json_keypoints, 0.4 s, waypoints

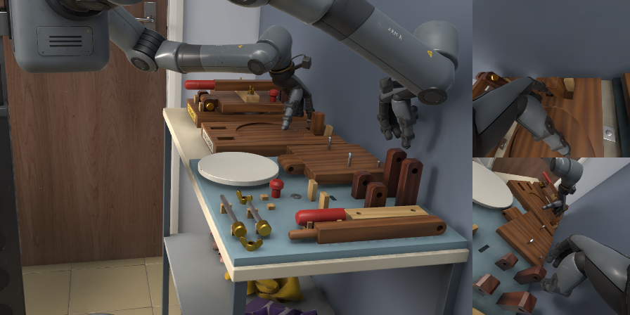R 628 -391 942, 26 -1 -97, 18 98 4, 33, tips 17 22 123, 26 71 125, 6 72 125, -13 41 67. L 624 -23 856, -8 -21 -98, -86 -49 17, 71, tips 17 13 122, 29 -105 123, 6 -44 75, -13 -40 67. Base. Camera -91 -1167 1246, 41 85 -34, 91 -41 6
{"right": {"points": [597.1, -390.3, 1057.5, 623.6, -417.4, 940.6, 633.0, -364.9, 942.7], "thumb": [17.0, 21.7, 123.3], "index": [25.8, 71.4, 124.6], "middle": [5.6, 71.7, 124.5], "ring": [-13.1, 40.7, 66.7]}, "left": {"points": [633.5, 1.9, 973.5, 585.3, -44.9, 864.2, 663.3, -0.8, 848.7], "thumb": [16.9, 13.0, 121.8], "index": [29.0, -105.0, 123.5], "middle": [5.6, -43.8, 74.9], "ring": [-13.1, -39.9, 66.7]}, "base": [0.0, 0.0, 0.000]}

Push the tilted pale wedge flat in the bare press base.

{"right": {"points": [596.8, -390.6, 1057.4, 623.4, -417.7, 940.5, 632.7, -365.3, 942.6], "thumb": [17.0, 22.0, 123.3], "index": [25.8, 70.8, 124.6], "middle": [5.6, 72.0, 124.5], "ring": [-13.1, 40.8, 66.7]}, "left": {"points": [634.0, 2.7, 961.1, 586.0, -44.3, 851.8, 663.7, -0.3, 836.3], "thumb": [16.9, 12.7, 121.9], "index": [29.1, -105.0, 123.5], "middle": [5.6, -44.1, 75.0], "ring": [-13.1, -39.9, 66.6]}}
